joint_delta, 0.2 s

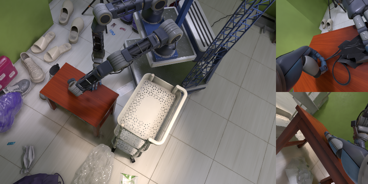R joints -7 90 11 90 -57 -48 -2, 641 145 313, 10 35 -93, 40 84 36, 25, tips 46 87 62, 22 120 82, 4 129 85, -15 122 82. L joints 19 93 17 45 26 51 -116, 802 159 353, 0 0 -100, -20 98 0, 0, tips 15 -33 90, 16 -42 92, 6 -38 53, -8 -36 47. Torso joints 256. Camera 794 878 1842, -25 -35 -90, -95 28 16

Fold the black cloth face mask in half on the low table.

R497500499498498511508501t500500500i500500500m500500500r500491509 L498502499493500503503500t500495497i501505496m500500500r500500500
